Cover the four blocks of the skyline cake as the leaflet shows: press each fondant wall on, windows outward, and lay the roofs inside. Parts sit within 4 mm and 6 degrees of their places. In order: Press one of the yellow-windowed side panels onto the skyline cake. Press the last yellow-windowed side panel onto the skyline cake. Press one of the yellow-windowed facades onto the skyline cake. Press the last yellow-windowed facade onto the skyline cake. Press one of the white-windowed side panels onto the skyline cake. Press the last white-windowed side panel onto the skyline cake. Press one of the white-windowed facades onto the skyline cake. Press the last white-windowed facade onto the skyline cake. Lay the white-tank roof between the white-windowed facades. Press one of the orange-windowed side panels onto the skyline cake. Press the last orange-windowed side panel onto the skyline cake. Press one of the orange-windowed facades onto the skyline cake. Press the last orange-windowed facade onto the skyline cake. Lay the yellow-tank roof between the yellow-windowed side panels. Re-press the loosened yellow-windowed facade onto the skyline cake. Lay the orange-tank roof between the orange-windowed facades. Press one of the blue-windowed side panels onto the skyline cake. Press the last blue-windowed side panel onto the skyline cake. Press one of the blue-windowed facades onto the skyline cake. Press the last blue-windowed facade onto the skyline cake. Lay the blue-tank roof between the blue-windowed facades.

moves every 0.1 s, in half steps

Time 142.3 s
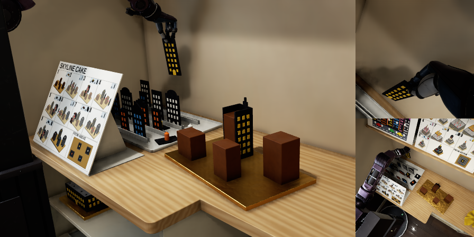C518 R487543624516597515569478569000t512530605i520542605m505544605r492535550l482534545e436462560

R503498485509494491500t503509497m500496498
hold
hold
R494498501
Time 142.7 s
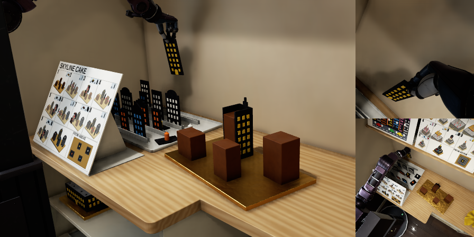C518 R488543623518597518567474570000t513530605i520542605m505544605r492535550l482534545e439463554

hold
B497501498
B490505493
B479511487
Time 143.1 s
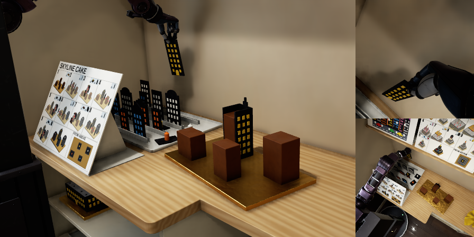C518 R490544619519597518567474569000t513530605i520542605m506544605r492535550l482534545e440463552

B468518480
B459523473
B453527468
B447530465
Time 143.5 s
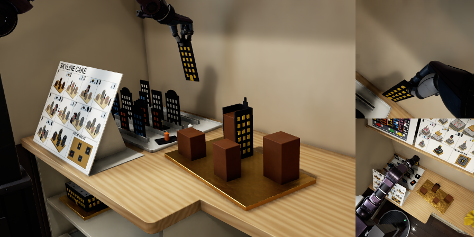C518 R503543586520597517573474563000t513530605i520542605m506544605r492535550l482534545e447463527

B443533463
B443533462
B446531464
B448530466
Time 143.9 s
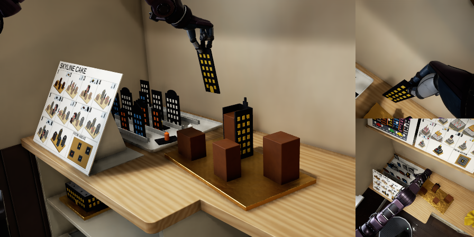C518 R516543542522597515579474555000t513530605i520542605m506544605r492535550l482534545e454463490

B454526470
B462521475
B472515482
B482510488
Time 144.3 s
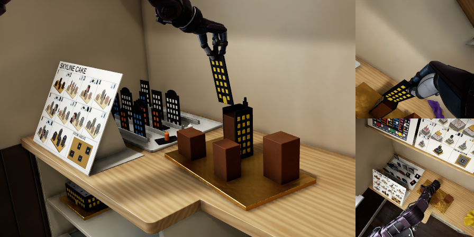C518 R522543515522597513583474550000t513530605i520542606m506544605r492535550l482534545e456463465

hold
hold
B500500500
hold
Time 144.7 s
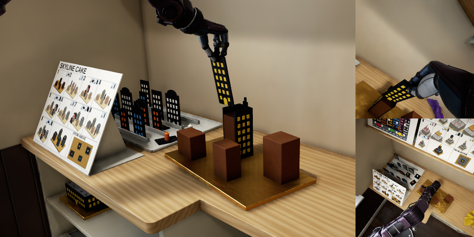C518 R522544515522597512583474549000t513530605i520542606m506544605r492535550l482534545e457463462

hold
hold
hold
hold
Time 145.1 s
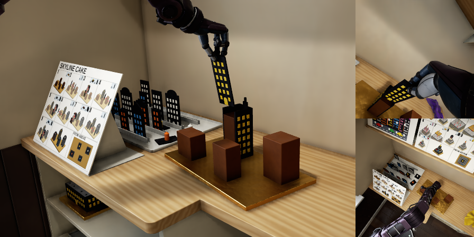C518 R522543513523597513583474549000t513530605i520542606m506544605r492535550l482534545e457463461

hold
hold
R489498494500508500500
R484502492498514499500
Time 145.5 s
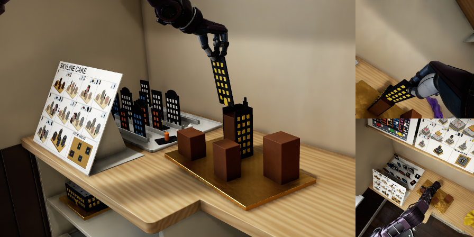C518 R521543513523597512585474547000t513530605i520542606m506544605r492535550l482534545e456463462

R483518494498514499500
R489540496498510499500
R494570498500506500500
R498590499
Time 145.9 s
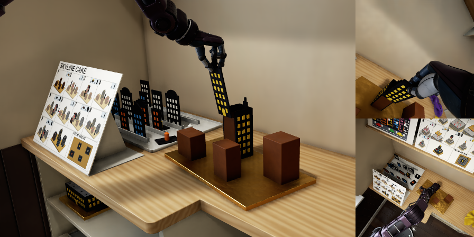C518 R520550512524597510587474542000t513530605i520542606m506544605r492535550l482534545e458466464

R497600501
R496598501e532578511
R496586501e524570517
R496570501
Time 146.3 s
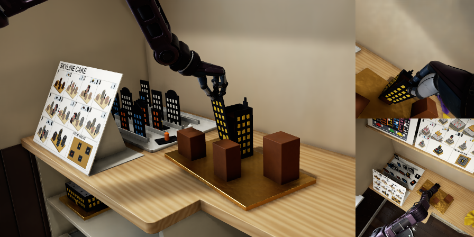C518 R520571512524597510587474541000t513530605i520542606m506544605r492535550l482534545e464480465

R498552499
R496540499
R498522499
hold
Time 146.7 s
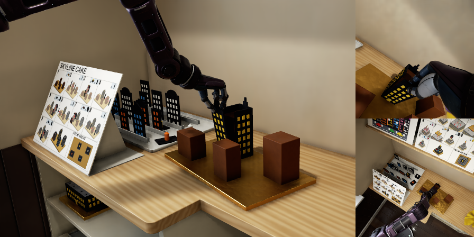C518 R520578512524597510587474541000t514530605i520542606m505544605r492535550l482534545e466487467

hold
hold
hold
hold
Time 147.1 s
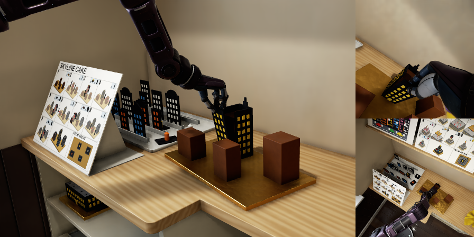C518 R520578512524597510587474541000t514530605i520542606m506544605r492535550l482534545e466487467

hold
R505500504
R512500508498498499500
R519502511
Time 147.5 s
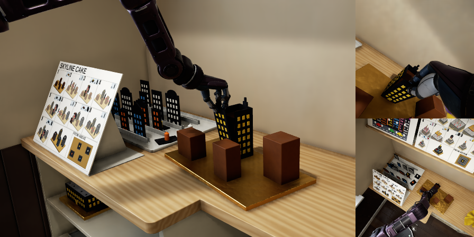C518 R522578513524597510587475542000t514530605i520542606m506544605r492535550l482534545e466488467

R521502514
R519502513
R515504512
R508508507
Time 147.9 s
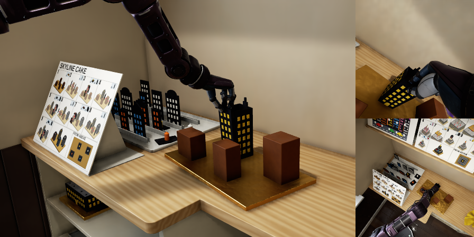C518 R525579515524597509587475542000t514530605i520543606m506544605r492535550l482534545e466491470

R503510503
R499512502501500498500
R497510501
hold
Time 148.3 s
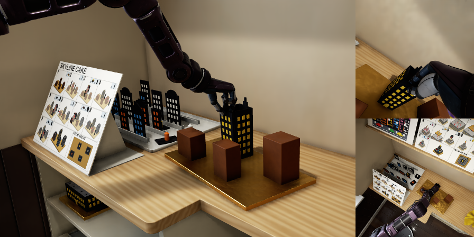C518 R526582516524597510587474542001t513530605i520543606m506544605r492535550l482534545e466493471

hold
R498498499
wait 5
R499498502
R503498503
R505498504
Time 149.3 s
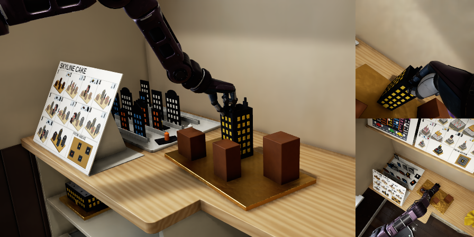C518 R526582516524597510587474542001t514530605i520543606m506544605r492535550l482534545e466494471

R503498503
R501498503
R501498503
R501498503
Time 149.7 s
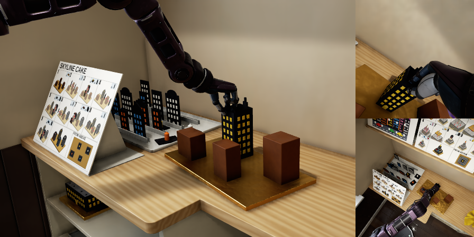C518 R527582516524597509587474542001t513530605i520543606m505544605r492535550l482534545e466494471

R503498503
hold
hold
R501498503
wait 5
Rt501506499i500499500m500499499
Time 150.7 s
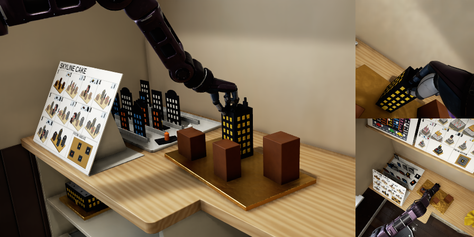C518 R528582516524597509587474542001t513528605i520542605m505543604r492535550l482534545e466495472

R499498502t500501500i500501500m500501500
Rt500498500i500502501m500502500
R497500501t500496499i500505500m500504500
Rt500496499i500511500m500507500r500500501l500500501
